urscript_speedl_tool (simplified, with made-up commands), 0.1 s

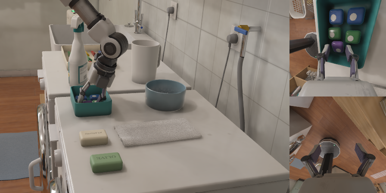R -261 353 81, 0 100 0, -47 0 -88, 96. L -153 465 1080, -36 92 15, 91 31 28, 47. Camera 502, 2 37 93, 100 -6 0

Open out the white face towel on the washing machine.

right: speedl(in_tool([0.000, 0.000, 0.000, 0.00, 0.00, 0.00]), a=5)
right: rq_move(0)
left: speedl(in_tool([0.011, -0.012, -0.072, 0.00, 0.00, 0.00]), a=5)
left: rq_move(129)
